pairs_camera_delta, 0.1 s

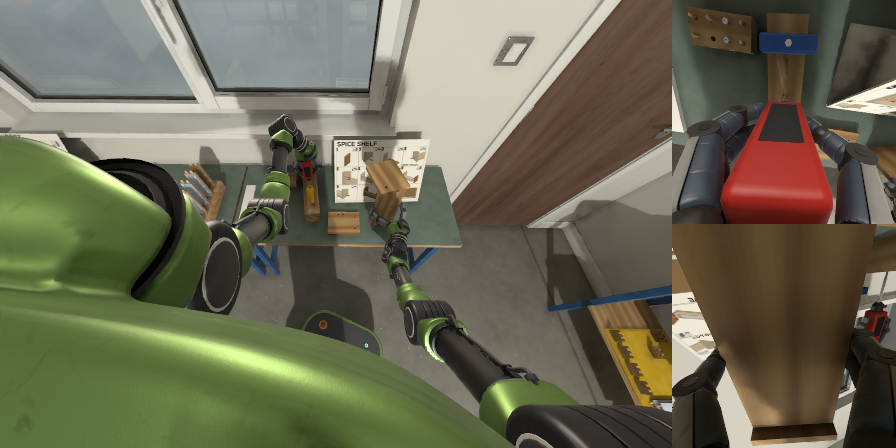R 218 -78 975, -33 -84 43, -94 29 -15, 116, tips 0 -68 146, 12 65 147, -12 65 147. L -122 -230 978, -4 44 90, 100 -3 6, 35, tips 0 25 144, 12 -27 146, -12 -26 146. Base. Camera 955, 0 -47 -88

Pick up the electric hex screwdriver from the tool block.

R: position x=+0 y=+1 z=+1 rotation rx=+0.0 ry=-0.1 rz=+0.1 grip=-15 thumb thumb_x=+0 thumb_y=+41 thumb_z=+4 index index_x=+0 index_y=-42 index_z=+1 middle middle_x=+0 middle_y=-42 middle_z=+1 | L: position x=-2 y=-23 z=-40 rotation rx=-0.3 ry=-0.9 rz=-0.7 grip=-15 thumb thumb_x=+0 thumb_y=-37 thumb_z=-20 index index_x=+0 index_y=+32 index_z=-13 middle middle_x=+0 middle_y=+32 middle_z=-14 | base forward=+0 left=+0 turn_left=+0.0
